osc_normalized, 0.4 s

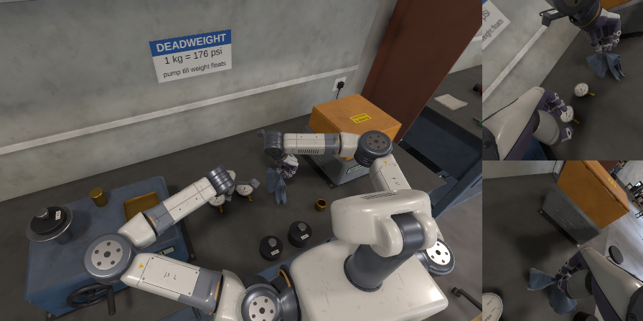R 570 -36 1041, -4 14 -99, 29 -94 -15, 0, tips 13 41 124, 21 51 125, 3 51 125, -12 47 122, -27 49 109. L 472 206 1093, 0 -1 -100, -96 29 0, 30, tips 15 -24 124, 21 -70 125, 4 -69 125, -12 -70 122, -28 -72 109. Base. Camera -92 311 1854, 68 -18 -72, -24 -97 1

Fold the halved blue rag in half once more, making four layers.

[-0.051, 0.122, 0.055, 0.070, 0.021, 0.000, 1.00, 0.000, 0.000, 0.000, 0.000, 0.000, 0.000, 0.000, 0.000, 0.000, 0.000, 0.000, 0.000, 0.000, 0.000, 0.000, 0.000, 0.000, 0.000, 0.000, 0.000, 0.000, 0.38, 0.000, 0.000, 0.000, 0.000, 0.000, 0.000, 0.000, 0.000, 0.000, 0.000, 0.000, 0.000, 0.000, 0.000, 0.000, 0.000, 0.000, 0.000]
